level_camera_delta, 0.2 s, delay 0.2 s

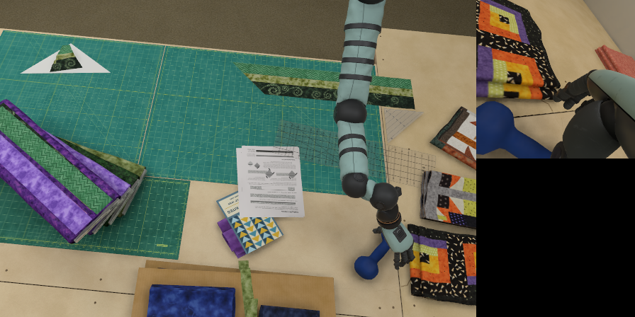R 523 1177 333, 0 100 0, 70 0 -72, 96, tips 15 -9 124, 26 104 125, 5 105 125, -16 105 122, -40 101 104. Base. Camera 1296, 4 88 47, 100 -4 0

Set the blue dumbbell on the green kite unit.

R501513500500500500488t500512501i500491501m500495500r500494500l501495503 B500500500
